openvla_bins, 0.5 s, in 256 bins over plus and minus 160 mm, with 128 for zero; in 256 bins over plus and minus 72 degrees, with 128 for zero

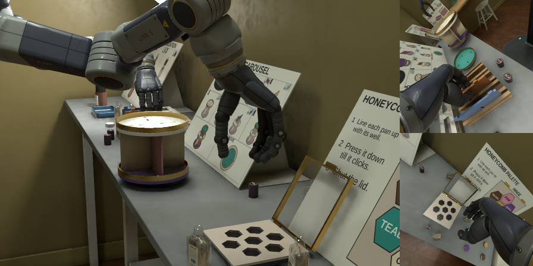R 64 27 806, -16 97 19, 92 8 40, 40, tips 15 19 124, 21 74 125, 4 74 126, -13 75 122, -28 77 110. L -174 -60 1613, 0 97 25, -23 -24 94, 16, tips 15 -31 124, 21 -62 125, 4 -62 125, -13 -63 122, -27 -65 109. Base. Camera 431, 0 -97 -25

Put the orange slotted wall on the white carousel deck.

128 128 128 128 128 128 104 128 128 128 128 128 128 128 128 128 128 128 128 128 128 128 128 129 129 128 128 128 4 128 120 127 129 131 128 128 132 128 128 131 128 128 126 128 128 128 128
